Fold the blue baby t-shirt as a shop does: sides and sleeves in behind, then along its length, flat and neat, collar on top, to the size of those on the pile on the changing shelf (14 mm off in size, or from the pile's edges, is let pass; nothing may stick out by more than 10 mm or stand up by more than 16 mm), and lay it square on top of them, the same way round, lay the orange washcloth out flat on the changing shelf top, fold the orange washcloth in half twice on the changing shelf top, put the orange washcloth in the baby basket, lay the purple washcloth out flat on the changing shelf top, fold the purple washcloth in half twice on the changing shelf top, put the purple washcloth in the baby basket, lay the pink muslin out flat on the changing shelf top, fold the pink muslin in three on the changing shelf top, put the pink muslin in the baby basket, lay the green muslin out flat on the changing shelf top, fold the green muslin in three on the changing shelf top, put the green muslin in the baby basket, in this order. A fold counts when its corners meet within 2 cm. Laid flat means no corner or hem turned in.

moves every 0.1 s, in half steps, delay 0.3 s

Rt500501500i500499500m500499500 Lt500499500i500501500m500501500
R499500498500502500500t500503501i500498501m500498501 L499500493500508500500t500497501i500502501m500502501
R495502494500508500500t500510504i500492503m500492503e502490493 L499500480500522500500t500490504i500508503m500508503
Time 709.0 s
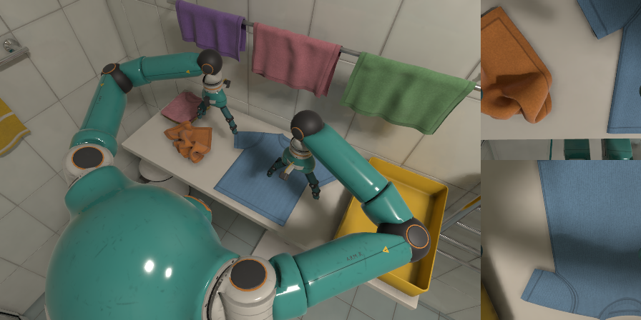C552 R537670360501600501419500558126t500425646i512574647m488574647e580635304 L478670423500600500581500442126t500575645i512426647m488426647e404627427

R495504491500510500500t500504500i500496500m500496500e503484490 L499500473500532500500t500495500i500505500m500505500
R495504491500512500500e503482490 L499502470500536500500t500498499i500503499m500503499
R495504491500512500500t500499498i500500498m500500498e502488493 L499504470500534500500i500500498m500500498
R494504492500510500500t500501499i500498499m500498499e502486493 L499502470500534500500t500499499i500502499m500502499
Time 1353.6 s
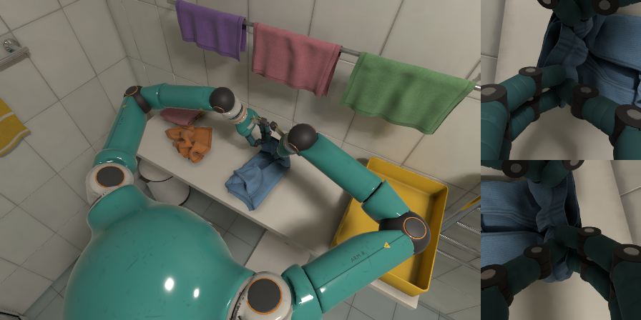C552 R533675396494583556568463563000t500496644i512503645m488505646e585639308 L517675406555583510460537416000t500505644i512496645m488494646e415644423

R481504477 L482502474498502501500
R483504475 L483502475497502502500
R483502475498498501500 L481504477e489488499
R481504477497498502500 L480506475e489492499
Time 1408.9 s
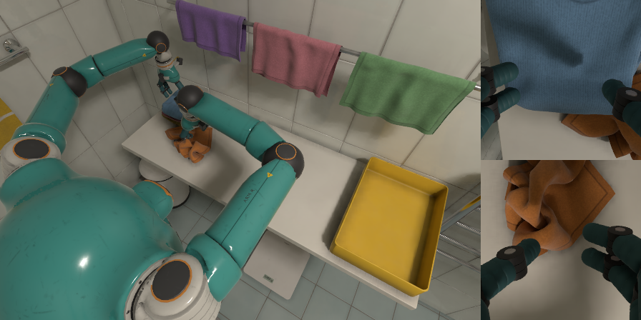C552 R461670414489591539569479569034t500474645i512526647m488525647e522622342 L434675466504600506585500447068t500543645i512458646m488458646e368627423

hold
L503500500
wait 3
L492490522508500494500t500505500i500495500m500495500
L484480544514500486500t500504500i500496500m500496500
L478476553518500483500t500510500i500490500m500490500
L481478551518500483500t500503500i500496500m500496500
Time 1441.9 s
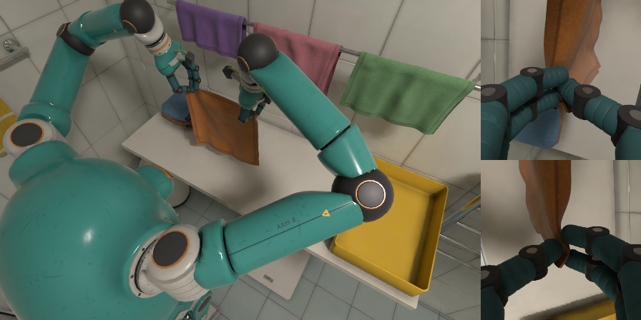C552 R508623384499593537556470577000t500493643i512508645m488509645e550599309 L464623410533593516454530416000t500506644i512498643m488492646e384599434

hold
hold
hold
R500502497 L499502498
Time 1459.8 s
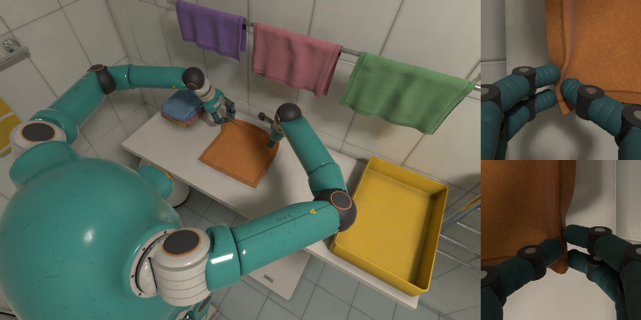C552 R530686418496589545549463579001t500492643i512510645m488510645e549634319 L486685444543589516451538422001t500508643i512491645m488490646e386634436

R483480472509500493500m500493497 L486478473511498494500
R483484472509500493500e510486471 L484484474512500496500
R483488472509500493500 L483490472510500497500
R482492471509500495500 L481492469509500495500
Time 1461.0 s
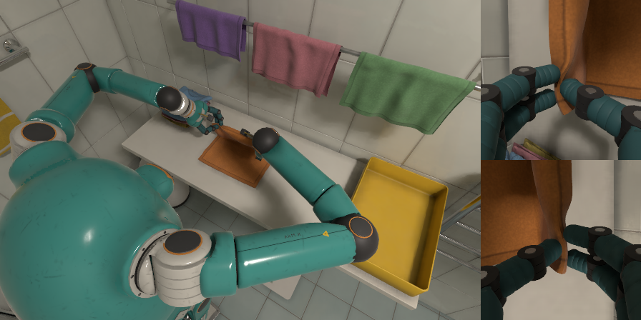C552 R519678400508578561543442569001t500492643i512510645m488510645e554631301 L475678426552579534456558431000t500508643i512491645m488490646e376633436

R482520471508502494500 L483520470508500497500
R483524472506502495500 L483524470508500497500
R483526472506500495500 L483526472508498497500
R483528472506500495500 L483528472508498497500
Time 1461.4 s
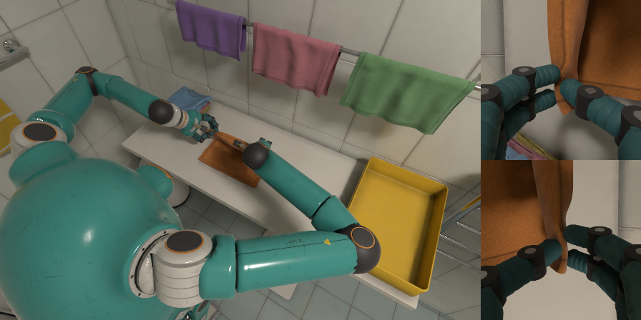C552 R515681394511575565541437566001t500492643i512510645m488510645e554634298 L471680420554575539459563434000t500508643i512491645m488490646e375635436

R484530474503502495500 L483530472506498498500
R483534475502502496500 L484532474506498501500
R484534477503502498500 L487534477506498501500
R489532480503502498500 L489532480t500492497
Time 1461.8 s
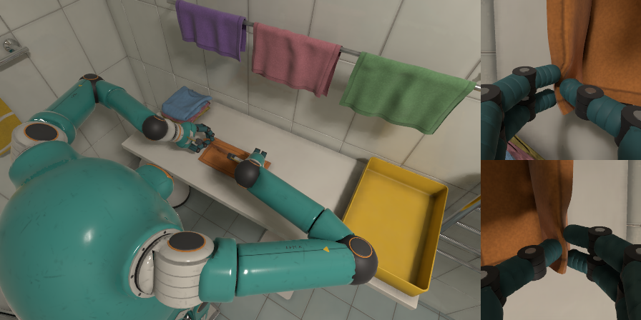C552 R511687388515571568539432562001t500492643i512510645m488510646e554641294 L467686414555571543461568438000t500508643i512492645m488490646e376643435

R492528486 L490528485
R495516494 L494516492i500504499m500508497
Lm500509497
hold
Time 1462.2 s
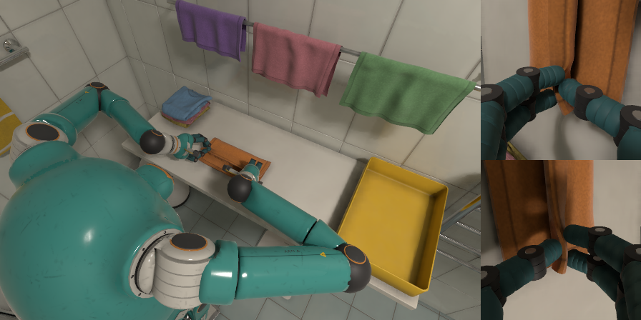C552 R508694384517570570538430561001t500492643i512510645m488510646e552647292 L465693409555570546462570439000t500507643i512495644m488490646e377649433

Lt500492496i500504498
hold
hold
hold
L500500503
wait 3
R501500494495500504500 L501502494494500502500
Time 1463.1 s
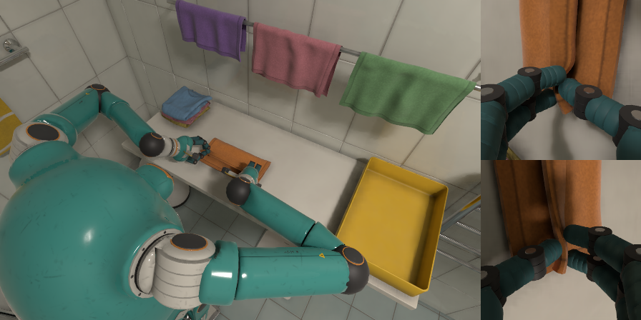C552 R508694383517570569538430561001t500492643i512510645m488510646e552647292 L465694409555570546462570439000t500507643i512496644m488490646e376650433

R501502489489500506500 L500502490489500506500
R501502492488500507500 L501502492488500507500
R501502494488500507500t500506498i500494498 L501502494488500507500
R500500497488500507500t500505498m500494498 L499500496489500506500t500495498i500501500m500507497
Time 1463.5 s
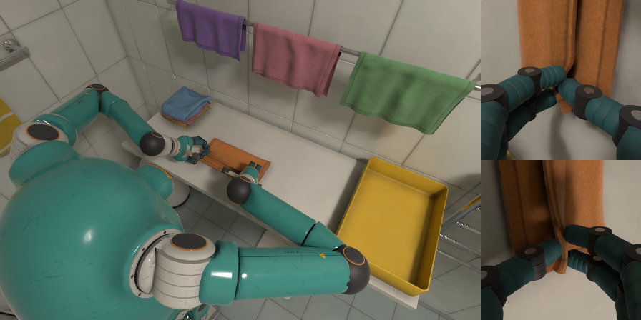C552 R508695382516572568540432562001t500492643i512510645m488510645e552647292 L464694409554572544461567437000t500507643i512496644m488490646e376649433

R499498498489498506500i500495498m500495498 L499498498489500506500t500503500i500495501m500500499
R499498498489500506500t500502500i500497499m500497499 L500498500491500507500t500509502i500490502m500495500
R500498500489500506500t500495501i500503500m500503500 L500500500491500507500i500491502
R500500500489500509500t500489502i500508501m500508501 L500500500489502506500t500511502i500489502m500491501
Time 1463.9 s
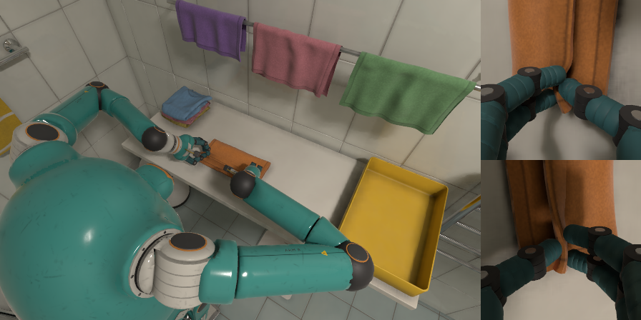C552 R508695381511579560543441569001t500492643i512510645m488510646e553643293 L464694407550579537457559431000t500508644i512495645m488490646e377647434

R499500498489500509500t500491502i500506501m500506501 L500500500488500507500t500505501i500494501m500495501
R498498497488500507500t500491502i500507501m500507501 L498500497488500507500t500505500i500494500m500495500
R497500492488500507500m500505500 L495500491488500507500t500503500m500497500
R493500488488500507500t500496500i500504500m500504500 L493500488486500508500t500503500i500497500m500497500
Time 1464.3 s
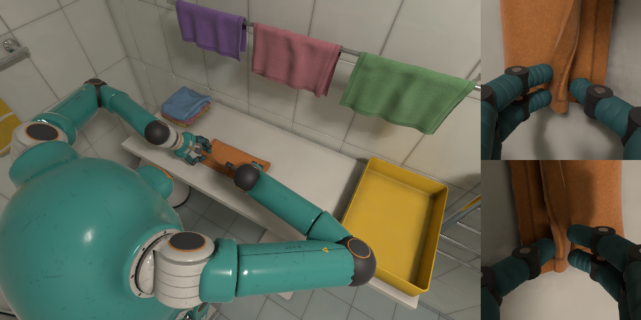C552 R508695381507583555546448572012t500485644i512515646m488515646e554641294 L464694407546583531454552428017t500518646i512484647m488484647e377645434

R490500485486500508500t500497500i500503500m500503500 L490500485486500508500t500503500i500497500m500497500
R490502485486500508500e502484506 L490500485486500508500
R492500486486498508500t500499500i500502500 L492498486486500508500
R494488489488498507500m500501500 L494488489488500507500
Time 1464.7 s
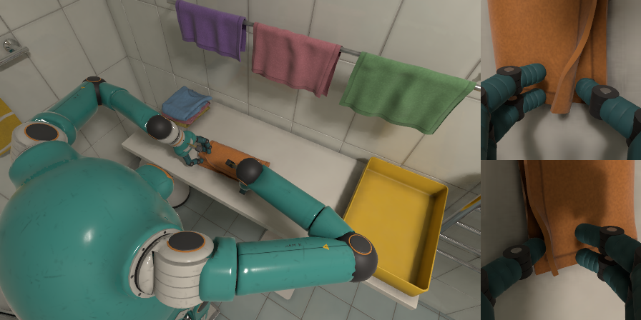C552 R506695378502589546549459577025t500478646i512520646m488521647e554638296 L463695404540589522451541423025t500522646i512479647m488479647e377643435

R495474494488500507500 L497476492488500507500
R496456495488500507500 L496458495488500507500
R498448497488500507500 L498448497488500507500
R499464498 L499464498
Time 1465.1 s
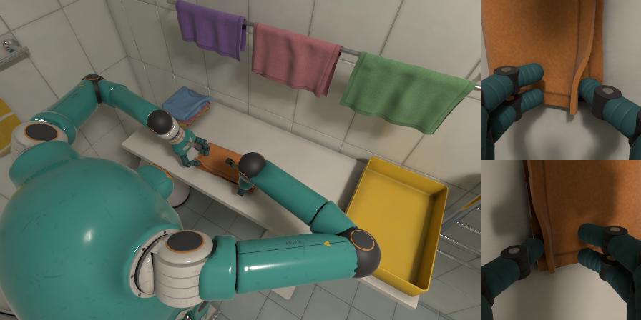C552 R505693376497593537551469581028t500477646i512522647m488522647e555634297 L461692402535593513449531419028t500523646i512478647m488478647e378640435

hold
hold
hold
R540484489497500502500 L528494490494470505500
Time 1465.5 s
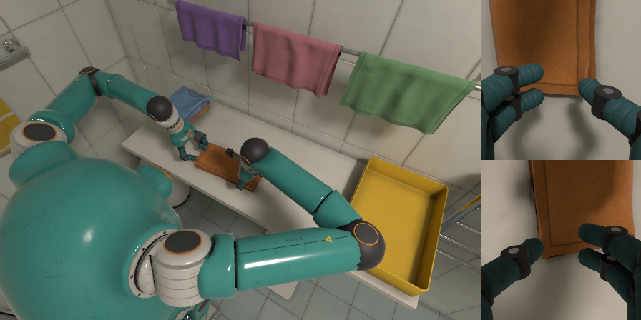C552 R504686375494594532552476582028t500477646i512522647m488522647e555629298 L460685401532594508448524418028t500523646i512478647m488478647e378636436

R578472476494502505500 L555488479486440508500m500499500
R597468471493504508500 L569484471485428510500
R595472475493502508500 L567484472486428511500t500501500i500499500
R589474483492502506500 L564484474486428511500
R586478485492502506500 L566488473485428510500e596488467
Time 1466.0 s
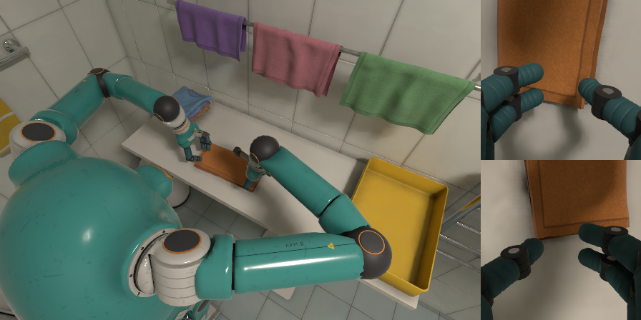C552 R512682373492595530553478582028t500477646i512522647m488522647e556625291 L466684399527596510466519408028t500523646i512478647m488478647e388637435

R582482488492500506500 L576502470490428510500e600470459
R581486492491498505500 L588518466497426512500t500499500i500501500e609476444
R582486496491498505500 L595526462500424513500
R577490500489498506500 L593528462499424511500m500501500
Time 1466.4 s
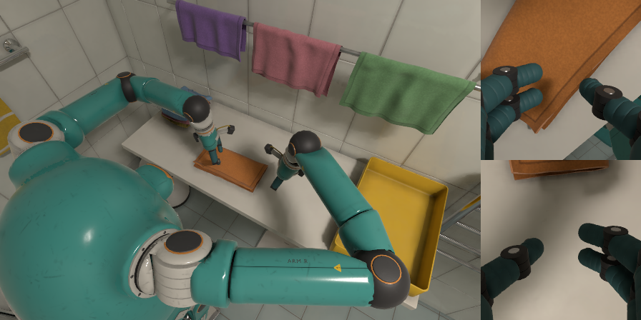C552 R534676367486596524555487582028t500477646i512522647m488522647e555619280 L482681392511599509524506403030t500524646i512477647m488477647e416634427

R569490504491498505500 L586524467500428510500
R562494504491498505500 L580524469500436510500e580484411
R544496504492498503500 L557516478499454506500e556480432
R520498502 L527506492500478500500
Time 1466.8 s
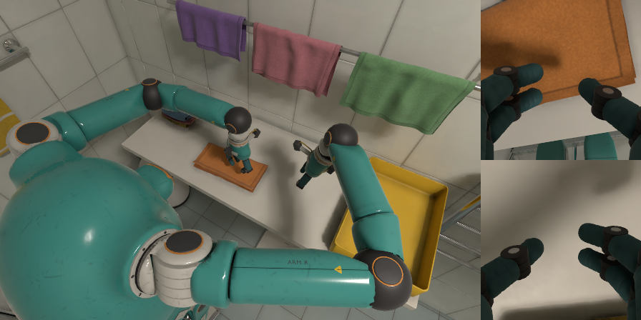C552 R551674366481597517554496584028t500477646i512522647m488522647e556619283 L501686384495599510571511431028t500523646i512478647m488477647e439633409

hold
hold
L498502501
L498512501
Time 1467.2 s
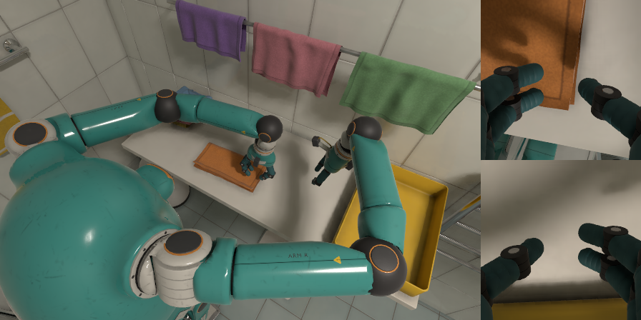C552 R558673366479597513553500585028t500477646i512522647m488522647e556620286 L511689380488599507587514453028t500523646i512478647m488478647e446631400

L495520504
L494524505
L497520502
L498518501
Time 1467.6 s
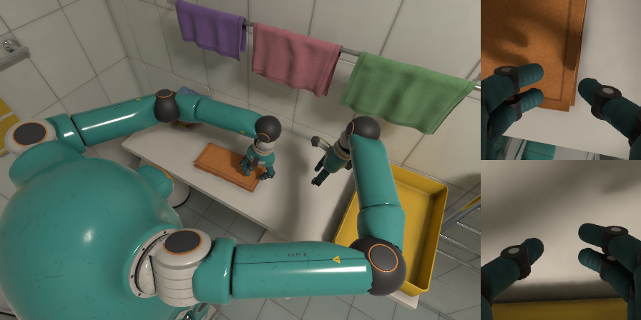C552 R558673366479597513553500585028t500477646i512522647m488522647e556620286 L510690380488599507587514452028t500523646i512478647m488478647e446631400

L500516500
L500516500
L500512500
L500506500
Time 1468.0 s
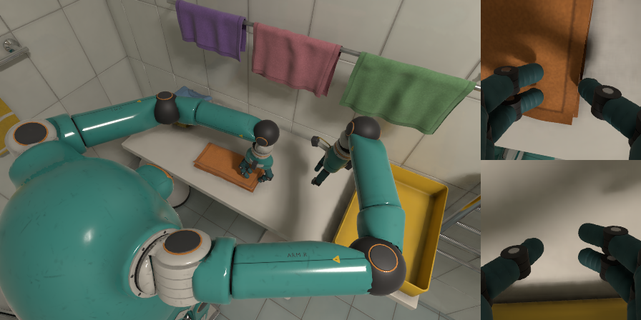C552 R558673366479597513553500585028t500477646i512522647m488522647e556620286 L509695381488599507587514452028t500523646i512478647m488478647e445634401

L500502500
hold
hold
Lt500497499i500502499m500502499
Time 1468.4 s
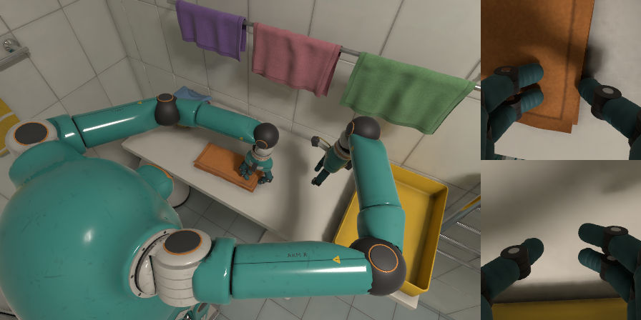C552 R558673366479597513553500585028t500477646i512522647m488522647e556620286 L509697381489599507587514452028t500523646i512478646m488478647e445635401

L498502501t500492498i500506499m500506499
Lt500488496i500509497m500509497
L498500501t500489496i500509497m500509497
L497500500t500491497i500508498m500508498
L496500501
Lt500496499i500504500m500505499
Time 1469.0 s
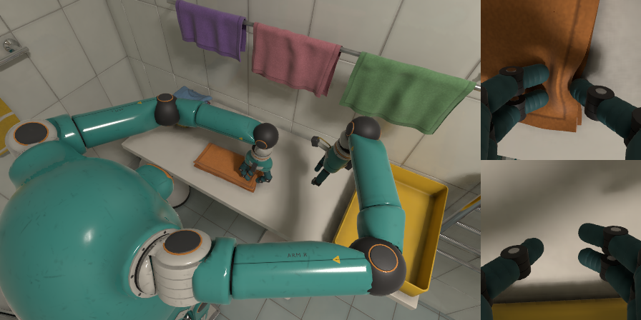C552 R558673366479597513553500585028t500477646i512522647m488522647e556620286 L509697381488599507587514452013t500514643i512484645m488484645e445635401

L498500501t500496499i500504500m500505499
Lt500495499m500505499
L498502501m500505499
L497502502t500494498i500504499m500506499
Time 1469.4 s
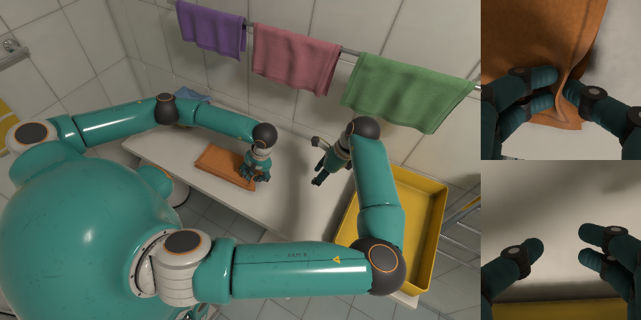C552 R558673366479597513553500585028t500477646i512522647m488522647e556620286 L508697381489599507587514452003t500509642i512490644m488489644e444635402

hold
Lt500494498i500505499
L498502501m500506498
hold
Lt500493497i500505498
Lm500507498
hold
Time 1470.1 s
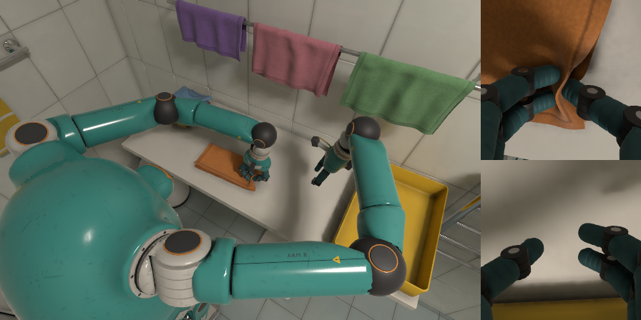C552 R558673366479597513553500585028t500477646i512522647m488522647e556620286 L508696382489599507587514452001t500509643i512491645m488490645e444635402

hold
L495492504495500494500
L492482506490500485500
L488476507488500479500
L488474507487500480500
L488476507489500483500
L488476507492500486500
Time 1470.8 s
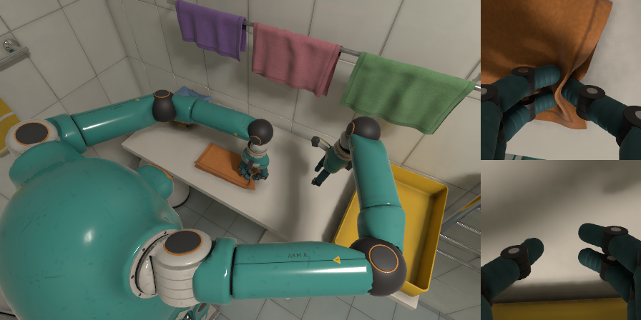C552 R558673366479597513553500585028t500477646i512522647m488522647e556620286 L507694382496600503587505452000t500508643i512491645m488491645e438635409

L485476507492500486500
L482478509490500487500
L480478511490500487500
L480480511491500489500
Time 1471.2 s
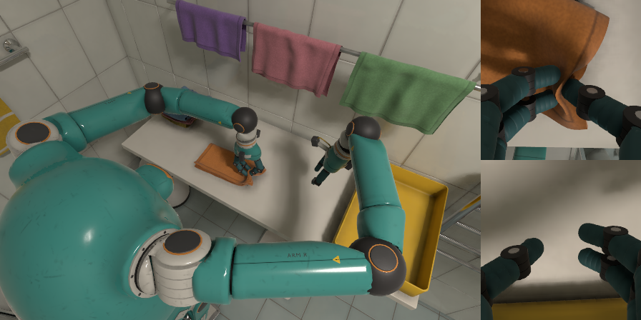C552 R558673366479597513553500585028t500477646i512522647m488522647e556620286 L505689383507600496587492452000t500509643i512492644m488491645e432636416

L488488507495500494500t500492497
hold
Li500505499
Lm500506498
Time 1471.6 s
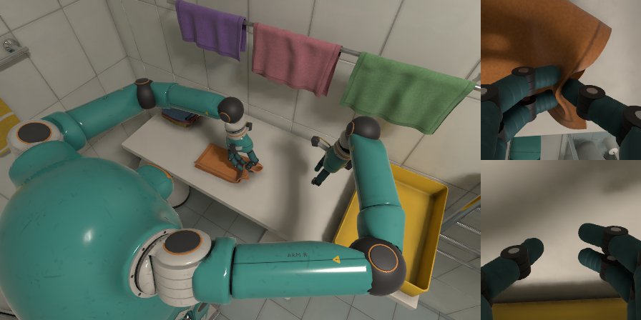C552 R558673367479597513553500585028t500477646i512522647m488522647e556620286 L501684386517598489586480453000t500509643i512492644m488491645e422637423

Li500506498
Lm500507498
L492494503499500496500
L480484511495500491500t500491497
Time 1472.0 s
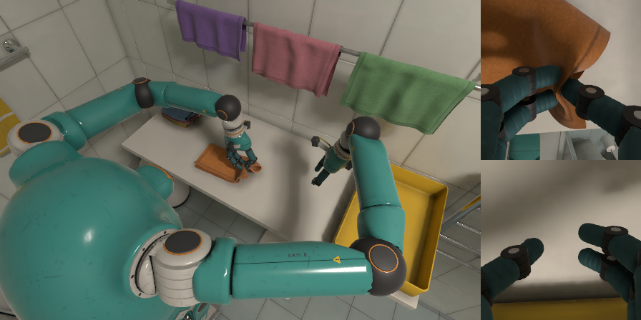C552 R558673366479597513553500585028t500477646i512522647m488522647e556620286 L501684386517598489586480453000t500508643i512492645m488491645e422637423

L470478517492500486500t500491496i500506498
L465476517490500485500m500507497
L465480517490500485500t500491496i500507498
L467486519492500486500
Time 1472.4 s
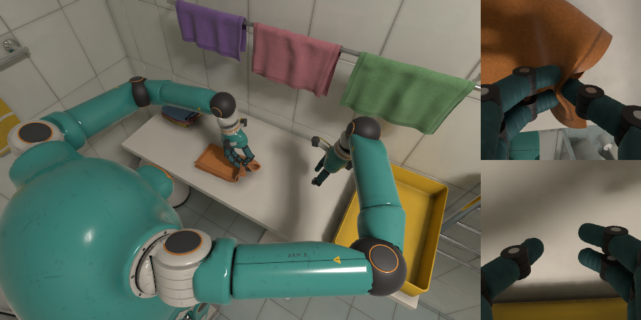C552 R558673366479597513553500585028t500477646i512522647m488522647e556620286 L497681388523596486584473454000t500508644i512492645m488491646e416638426

L465492520490500487500
L462496520490500487500m500508497
L461500521492500486500t500490495
L461500521492500486500
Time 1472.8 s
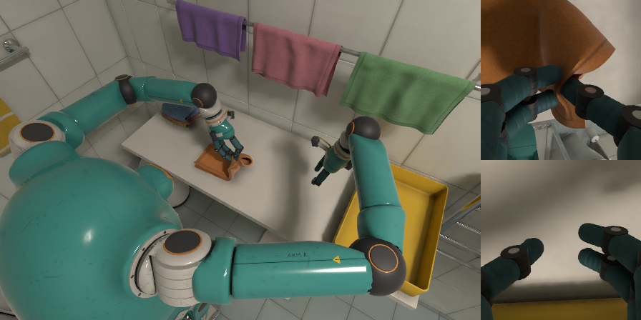C552 R558673366479597513553500585028t500477646i512522647m488522647e556620286 L490677392533592479581461456000t500509644i512493645m488492645e402640431

L461500521493500488500
L462500520493502488500
L464502519491502489500
L464508519493500491500
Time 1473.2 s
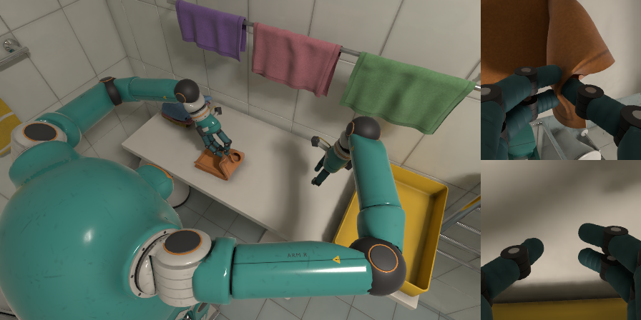C552 R558673366479597513553500585028t500477646i512522647m488522647e556620286 L482677396542587474577450459000t500509644i512493645m488492645e387644434

L468514518494500492500
L470518517494500492500
L471522515495500491500
L471526515497500492500
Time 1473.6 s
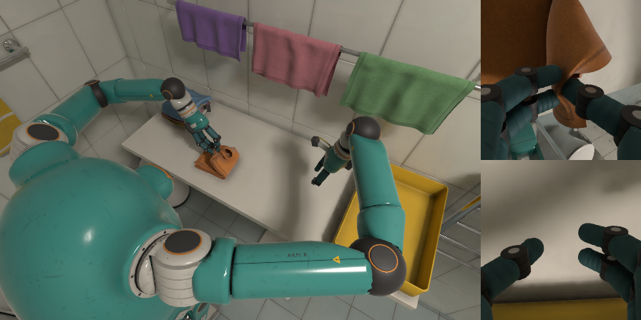C552 R558673367479597513553500585028t500477646i512522647m488522647e556620286 L475678400548582470573444461000t500509644i512493645m488492645e377646434

L476528514495500494500e458524485
L479528512495500494500
L480530511497500492500
L480532511498500494500
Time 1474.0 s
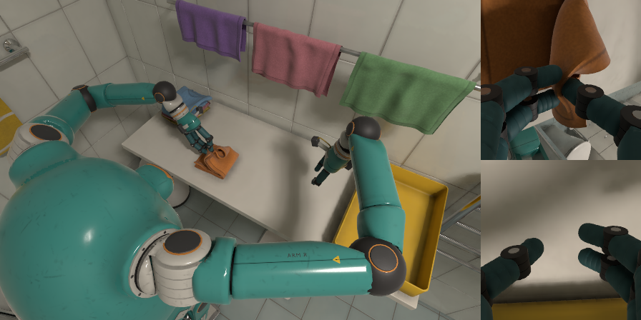C552 R558673366479597513553500585028t500477646i512522647m488522647e556620286 L469684403553578467569437464000t500509644i512493645m488492645e364651431

L485526507498500497500
hold
hold
hold
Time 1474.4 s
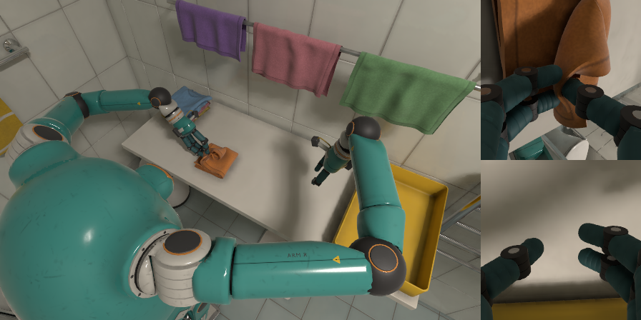C552 R558673366479597513553500585028t500477646i512522647m488522647e556620286 L465690405556575465566434465000t500509644i512493645m488493645e357655428

L497502502497496502500
L492504503494492505500
L491504505495490507500
L492502506495490507500
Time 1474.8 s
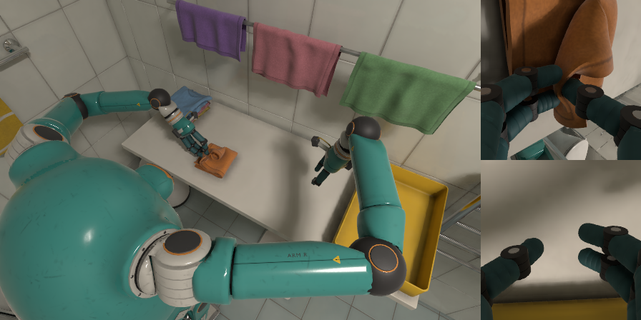C552 R558673366479597513553500585028t500477646i512522647m488522647e556620286 L465690406556575465567434467000t500509644i512493645m488493645e357655428

L494502505493490508500
L495500504495490509500
L497498502502492512500t500493497i500504498m500504498
L498498501506496513500t500501499i500497500m500498500
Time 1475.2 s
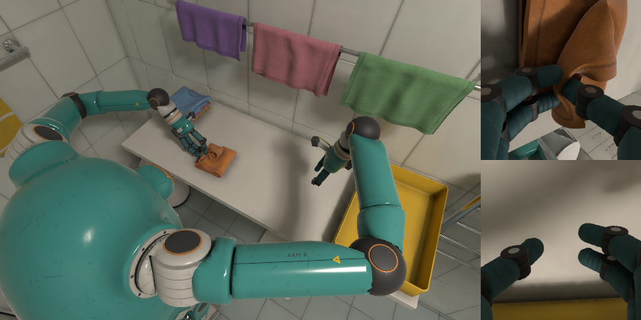C552 R558673366479597513553500585028t500477646i512522647m488522647e556620286 L463691407555576465573436475000t500509644i512493645m488493645e356654428

L500498500508498517500t500506501i500493501m500493501
L500498500508498517500t500507501i500492501
L498496501508498517500t500510501i500490501m500491501
L498498504508498517500t500506501i500494501m500495501
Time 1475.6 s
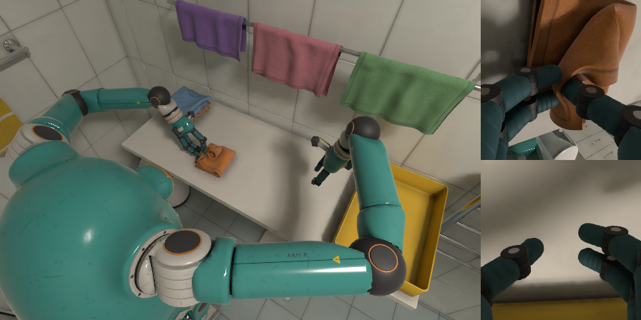C552 R558673366479597513553500585028t500477646i512522647m488522647e556620286 L462691407548582470580444476004t500511644i512490645m488490646e359651430

L499498506511500520500t500504500i500496500m500496500
L498500507513504520500t500503500i500497500m500497500
L496502514516506520500t500502500
L492502516516506520500t500502500i500498500m500498500
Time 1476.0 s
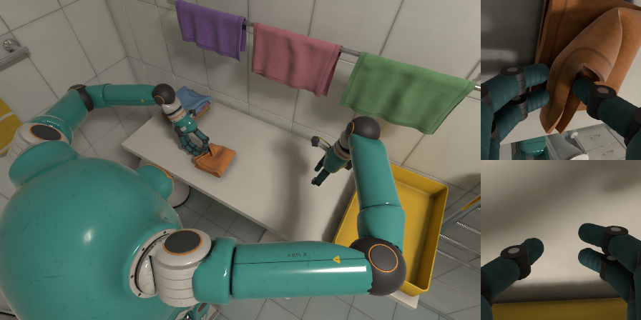C552 R558673367479597513553500585028t500477646i512522647m488522647e556620286 L462690408540588475585455474020t500519645i512482646m488483647e364649432

L494500518513506520500
L493502521513506520500t500501500i500499500m500499500
L492502525512506518500m500499500
L492500525512506516500
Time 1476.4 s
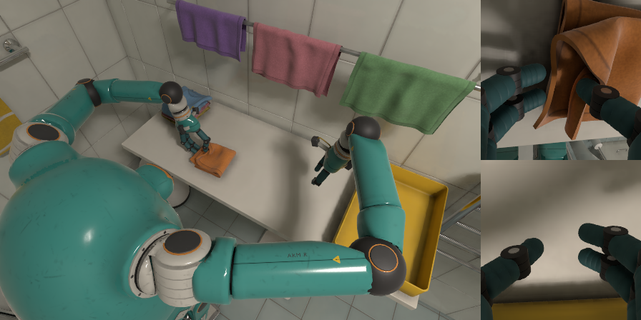C552 R558673366479597513553500585028t500477646i512522647m488522647e556620286 L460691411523596485590473466025t500522645i512480646m488480647e373644434

L491500527511508517500
L491500530511508517500t500501500i500499500m500499500
L490502526510508515500
L489500519510508513500
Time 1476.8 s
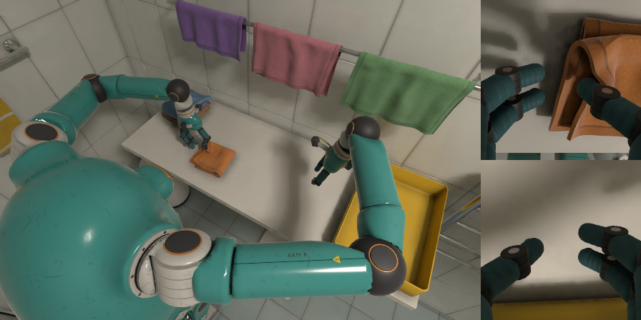C552 R558673367479597513553500585028t500477646i512522647m488522647e556620286 L458691417510599493590488459026t500522645i512479646m488479647e379641435

L489494512508508504500
L488486507503508495500
L485478504503506490500
L484470502501506489500
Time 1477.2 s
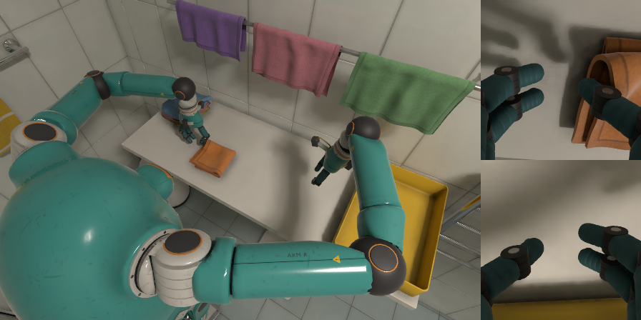C552 R558673367479597513553500585028t500477646i512522647m488522647e556620286 L456691421501600499589499454028t500523645i512478646m488478647e381639435

L485462497501508489500
L487460493500508490500
L492474493
hold
